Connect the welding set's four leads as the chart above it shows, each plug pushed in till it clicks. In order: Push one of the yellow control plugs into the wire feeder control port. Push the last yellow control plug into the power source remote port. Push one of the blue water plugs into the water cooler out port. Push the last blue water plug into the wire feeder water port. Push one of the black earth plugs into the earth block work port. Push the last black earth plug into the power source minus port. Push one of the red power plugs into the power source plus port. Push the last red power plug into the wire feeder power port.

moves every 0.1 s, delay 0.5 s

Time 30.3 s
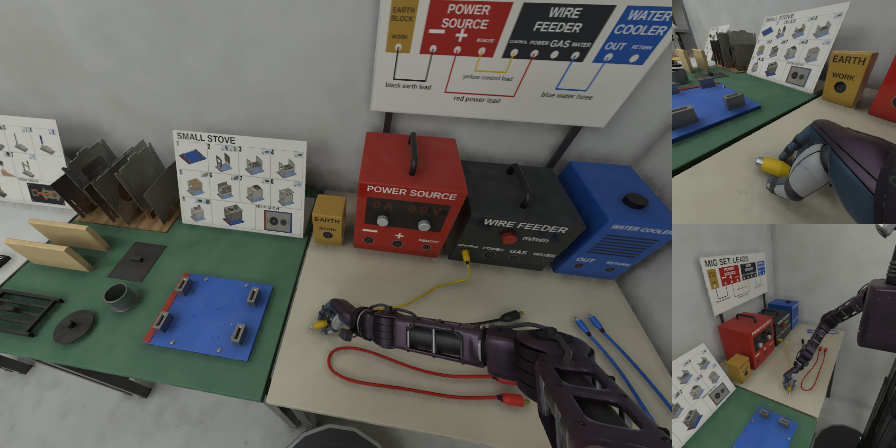C548 R490672322441579484474500596010t513524605i513556606m505537562r492534556l482533550e574604279 E507548

Rt501509497i502491497r500500497
Rt501505499i501495499m500500497
Rm500500497r500500498l500500498
Rr500500498
Rm500500498
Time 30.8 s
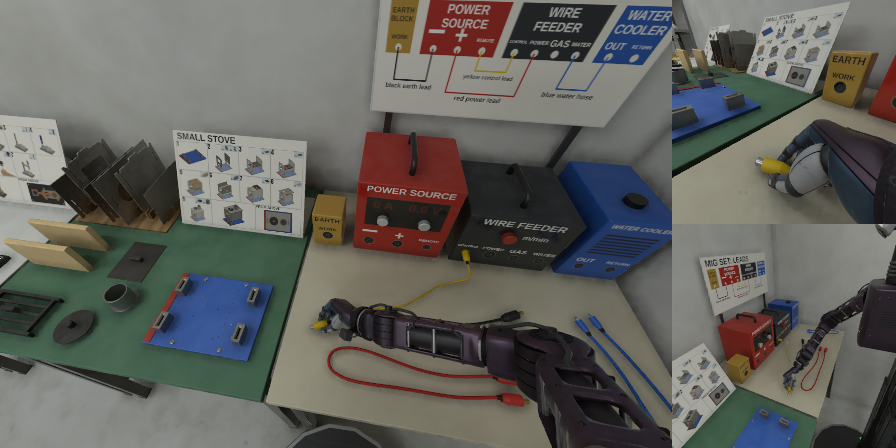C548 R490672322441579484474500596006t513526605i513553605m505537562r492534555l482533550e574604279 E507548

hold
Rr500501499l500501499
hold
hold
hold
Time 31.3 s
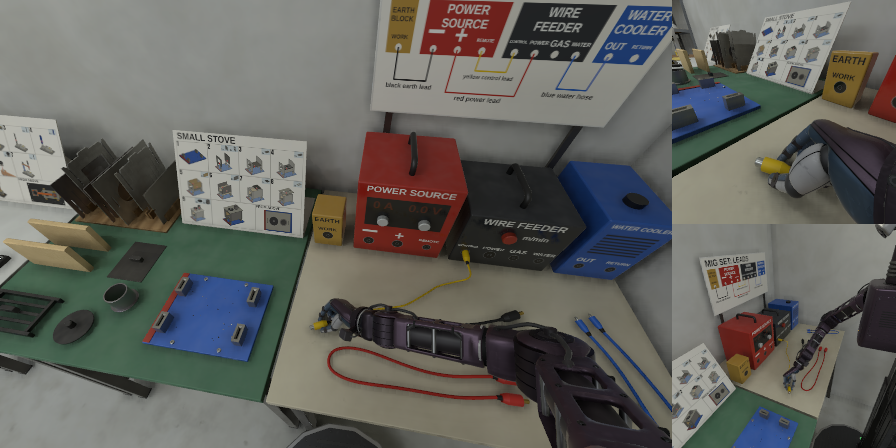C548 R490672322441579484474500596006t513526605i513553606m505537557r492534551l482533546e574604279 E507548

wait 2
R500490499500501500500
R503480500500503500500t501506498i501494498m500500499r500501499
R510476502500507500500i500494498
R515477503500511500500l500501499
R518484504502515500500
R518492506504517500500t501507498i501494498
R518497506505518500500t500508498i501492498m500500499r500500499e504515473
R519498506505519500500t500510497i501491497m500501498r500501498l500500499
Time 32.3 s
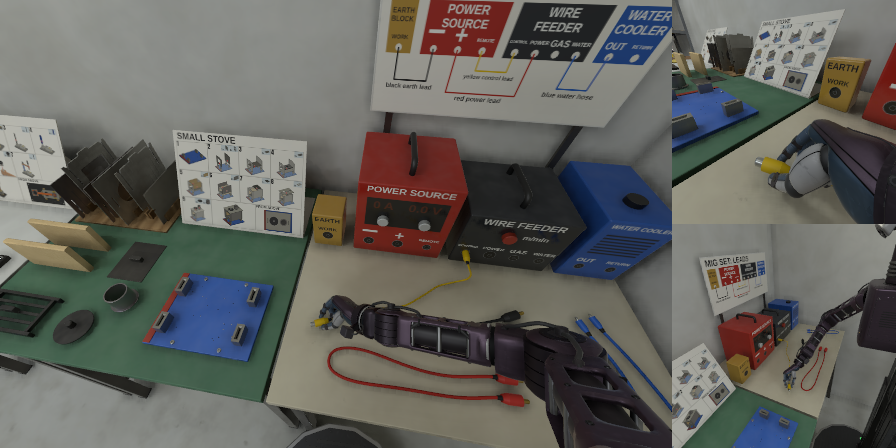C548 R492665322440579487479500598006t513526604i513552605m505537556r492535550l482534546e578602277 E507548

R520499507506518501500t501511497i502490497
R521499508506518501500t501512496i502488496l500500498
R521499509506518502500t501513496i502487496m500500499r500500499
R520499508506518502500
R520499507506518502500l500501500
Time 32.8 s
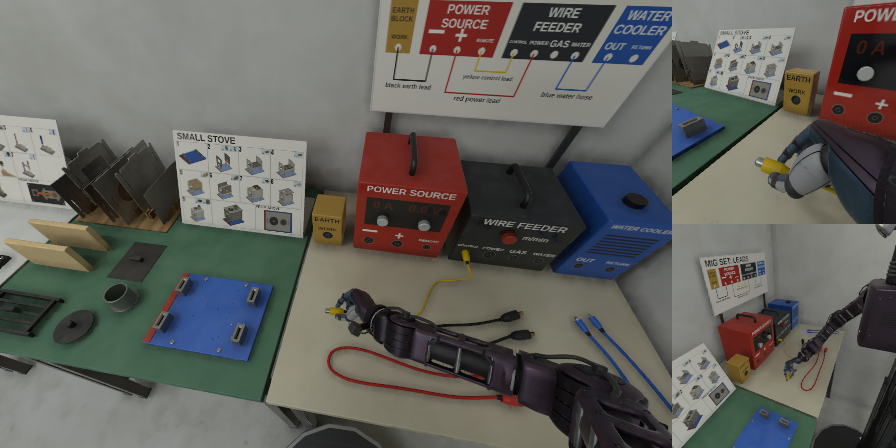C548 R503660326439579511509494599006t513527604i513552605m505537555r492535549l482535545e582608265 E507548

R521499507505518502500e494510484
R522499507504518503500e493508487
R522499508504518503500e491508488
R521500508504518503500e490508490
R522501508503519504500e490508493
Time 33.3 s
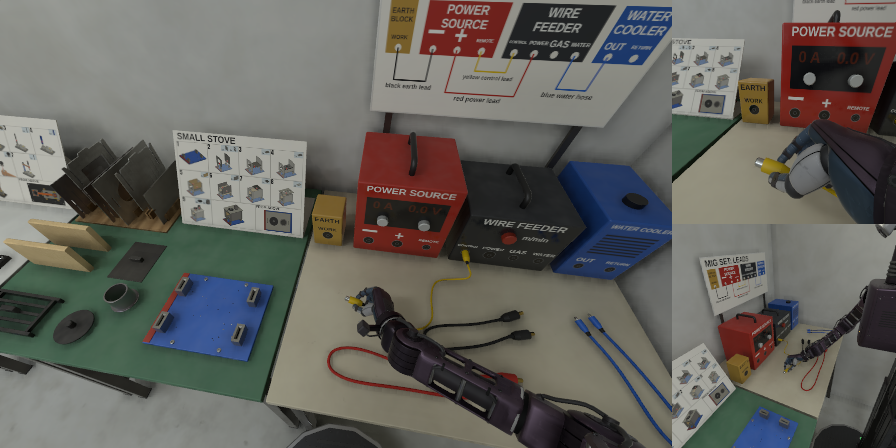C548 R515659331445574538541484590005t513527604i513552605m505538553r492536547l481535543e580615252 E507548

R523501509502519504500e491506496
R524500510501518504500
R524501510499518504500
R524501509499518504500
R524500509498518503500
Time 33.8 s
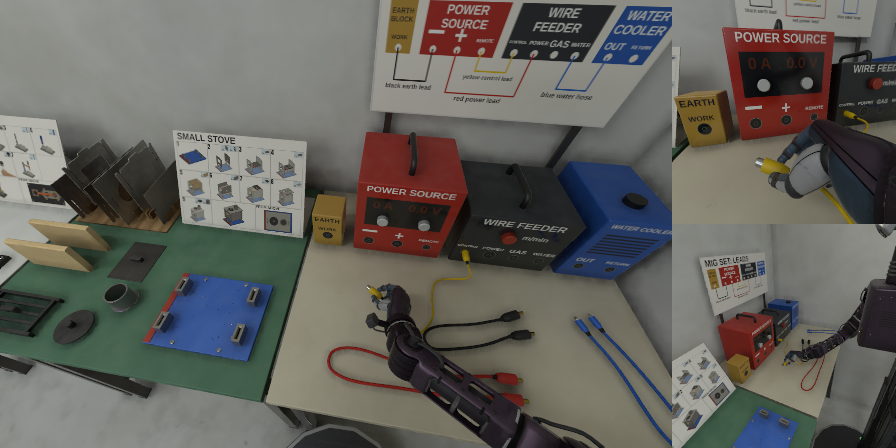C548 R528659336457568560570483570005t513527604i513552605m505538553r492536547l481535543e576619246 E507548

R524499509497518503500
R524499511497518503500
R525500513496518503500
R524499514496518503500e482504513
R523499514495518503500e476505513
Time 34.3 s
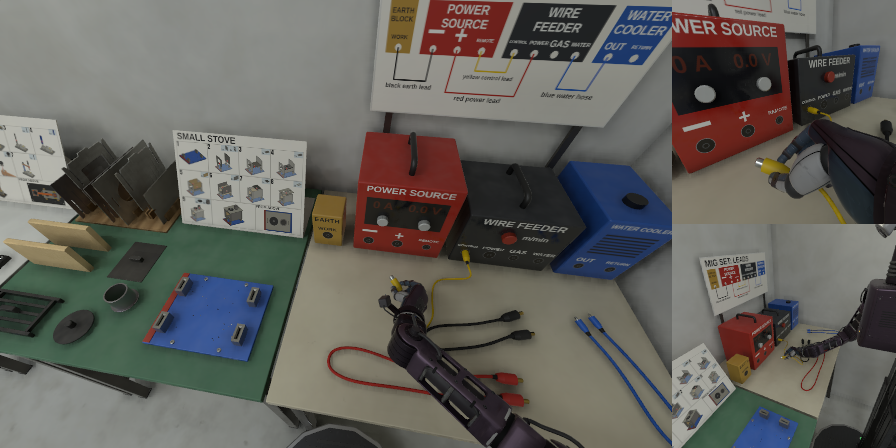C548 R542659342474566571590489543005t513527604i513552605m505538553r492536547l481535543e571621247 E507548

R520501514495518503500e473504517
R517503516495518502500e471501523
R512505520494516501500e470497529
R507506523494513501500
R503504521495509501500
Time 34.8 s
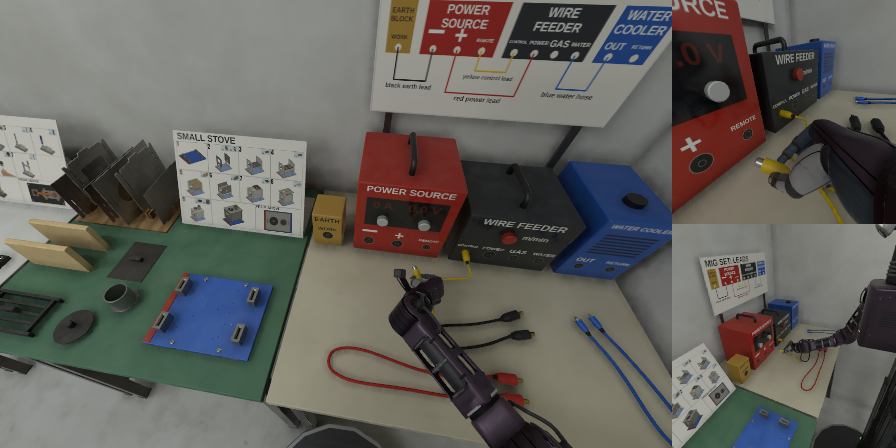C548 R557659348494570571599497511005t513527604i513552605m505538553r492536547l481535543e563623253 E507548

R501502516497506500500
R500500508498503500500
hold
hold
hold
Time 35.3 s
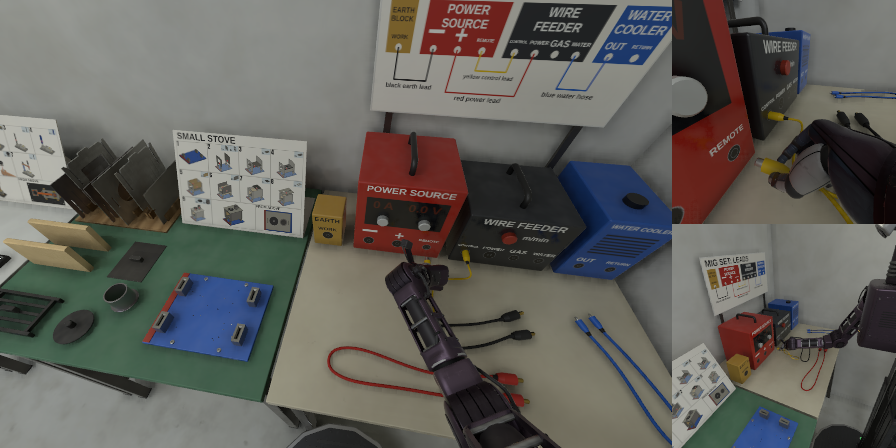C548 R564662358509577563599501486005t513527604i513552605m505538553r492536547l481535543e550620268 E507548

hold
hold
R500498503
R500496507
R500496508
R500497508
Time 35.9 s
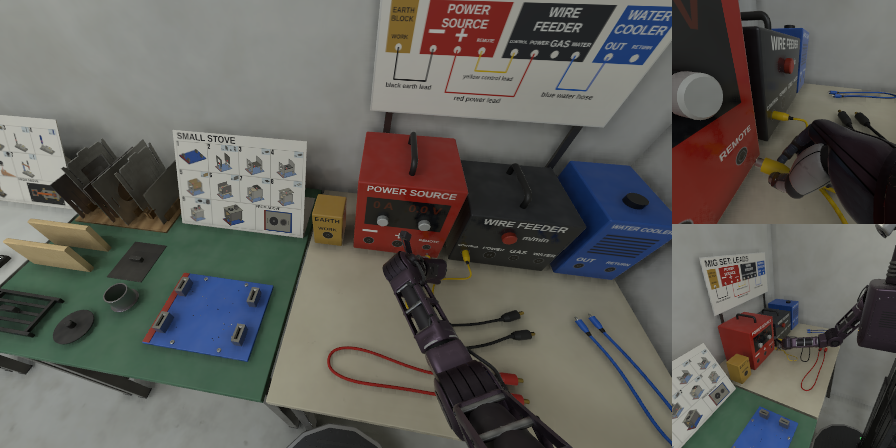C548 R564662360510578562599501483005t513527604i513552605m505538553r492536547l481535543e548619272 E507548

R500498507
R500498506
R500499505
R500499505
R499499504
R499498503
